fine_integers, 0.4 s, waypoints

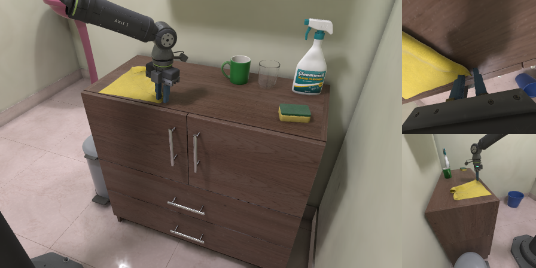R 542 -417 534, 0 9 -100, -18 -98 -9, 22. Camera -261 -879 1042, 75 29 -59, 36 -93 0
54165,-41709,53400,-30364,2678,149,2153

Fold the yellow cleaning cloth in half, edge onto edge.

54190,-41667,54092,-30414,2619,125,3693
